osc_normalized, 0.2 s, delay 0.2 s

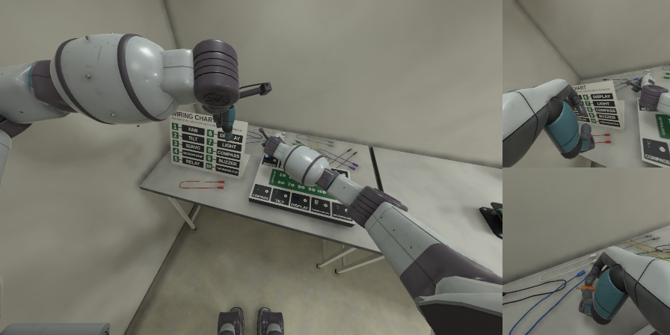R 899 -98 41, 51 41 -76, 62 -78 0, 0, tips 25 43 133, 27 69 135, 9 56 79. L 565 83 388, 0 0 -100, -94 -34 0, 9, tips 24 -37 133, 26 -80 135, 8 -54 93. Base. Head 0 51. Camera 134 0 740, 63 0 -78, 0 -100 0

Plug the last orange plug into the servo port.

[-0.026, -0.007, 0.136, -0.112, 0.126, 0.100, 1.00, 0.000, 0.000, 0.000, 0.000, 0.000, 0.000, 0.000, 0.000, 0.000, 0.000, 0.000, 0.000, 0.000, 0.000, 0.000, 0.84, 0.000, 0.000, 0.000, 0.000, 0.000, 0.000, 0.000, 0.000, 0.000, 0.000, 0.000, 0.000, 0.000, 0.000]
